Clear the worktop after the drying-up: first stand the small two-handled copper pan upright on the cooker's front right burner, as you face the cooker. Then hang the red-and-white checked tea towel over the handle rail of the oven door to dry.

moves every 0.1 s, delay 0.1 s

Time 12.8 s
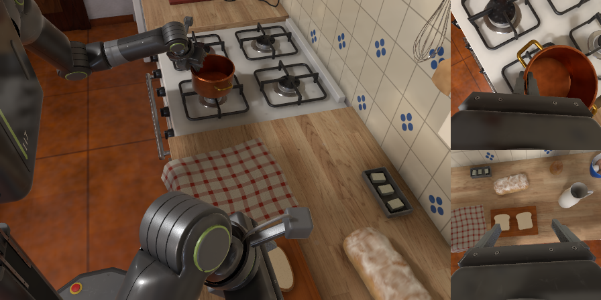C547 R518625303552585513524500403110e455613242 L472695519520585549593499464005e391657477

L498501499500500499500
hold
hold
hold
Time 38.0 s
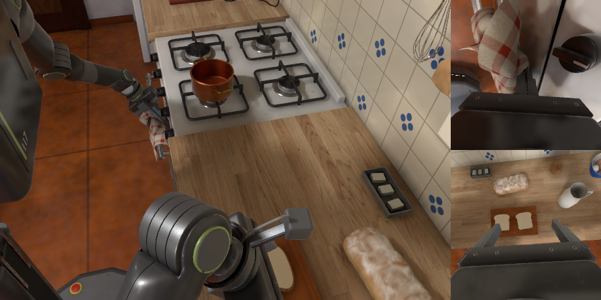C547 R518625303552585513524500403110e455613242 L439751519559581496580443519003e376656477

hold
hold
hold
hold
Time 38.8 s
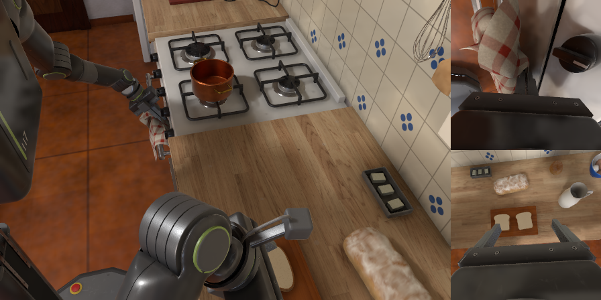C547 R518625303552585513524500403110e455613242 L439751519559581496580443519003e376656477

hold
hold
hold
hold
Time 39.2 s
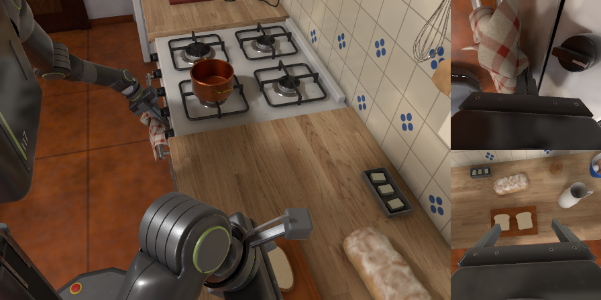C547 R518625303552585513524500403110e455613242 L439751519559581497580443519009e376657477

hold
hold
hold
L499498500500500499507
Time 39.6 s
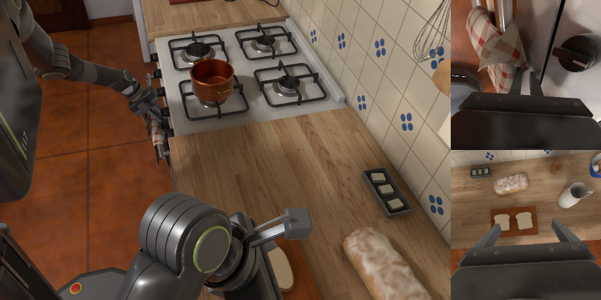C547 R518625303552585513524500403110e455613242 L439751519559581497580443519015e376657477

L498490499
L497480499500500500510
L492473498
L488468497500500500509
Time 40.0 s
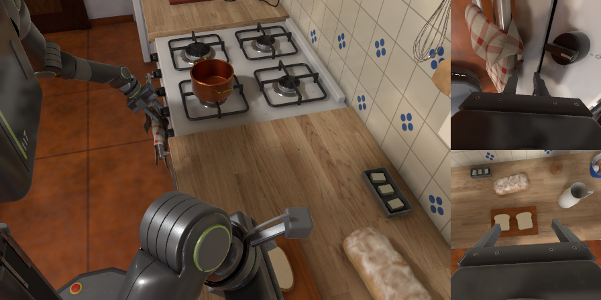C547 R518625303552585513524500403110e455613242 L438745519559581497580443519032e370655477

L480466495499500501500
L476465493498500503508
L470466492498500507500
L466467491497500510508
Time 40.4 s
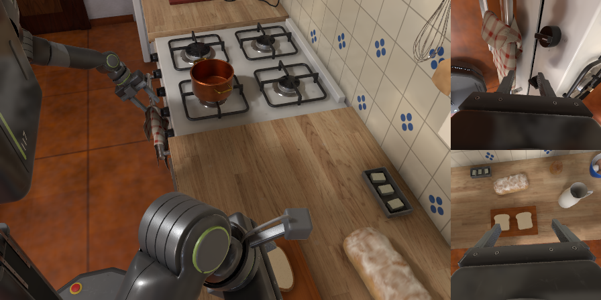C547 R518625303552585513524500403110e455613242 L429731516555583496582446520049e352647481

L465469490497500511500
L467472491497500511503
L473477493497500509500
L482484495498500506500
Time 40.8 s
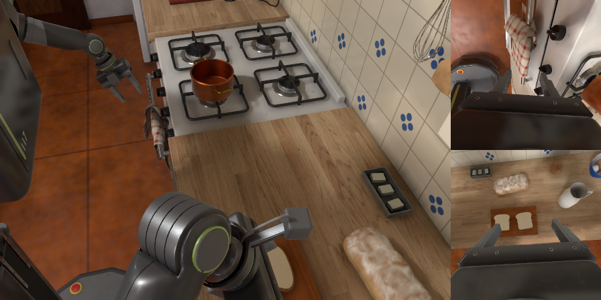C547 R518625303552585513524500403110e455614242 L414717513541591493590462522060e338630487

L491492497
L497498499
hold
hold
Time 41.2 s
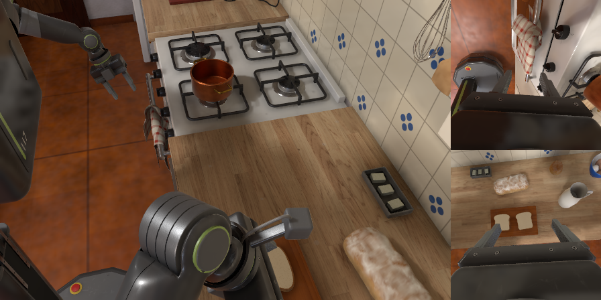C547 R518625303552585512524500403110e455614242 L411715512537592492591465523060e335624489

hold
hold
hold
hold
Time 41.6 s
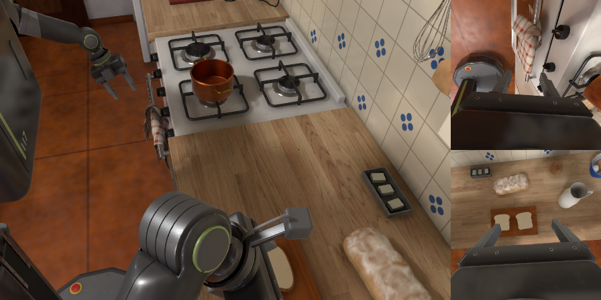C547 R518625303552585513524500403110e455614242 L411715512537592492591465523060e335624489

hold
hold
hold
hold
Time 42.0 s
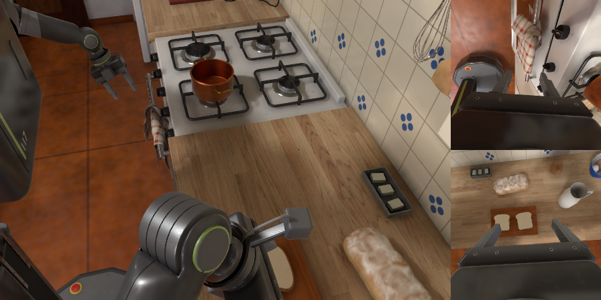C547 R518625303552585512524500403110e455614242 L411715512537592492591465523060e335624489

hold
hold
hold
hold
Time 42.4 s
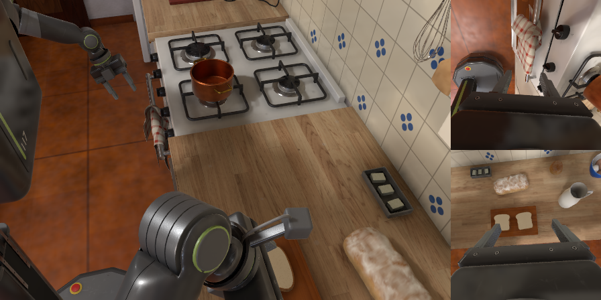C547 R518625303552585513524500403110e455614242 L411715512538592492591465523060e335624489

hold
hold
hold
hold
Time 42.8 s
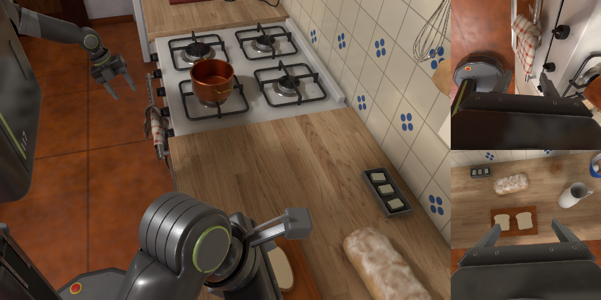C547 R518625303552585513524500403110e455614242 L411715512538592492591465523060e335624489

hold
hold
hold
hold
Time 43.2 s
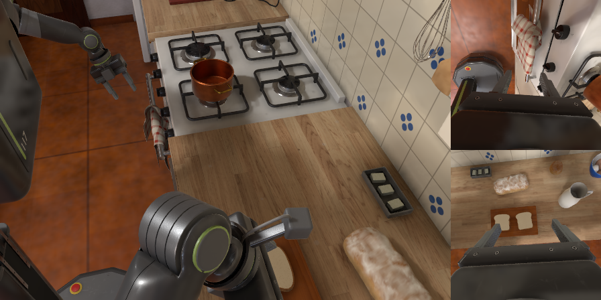C547 R518625303552585513524500403110e455614242 L411715512538592492591465523060e335624489

done
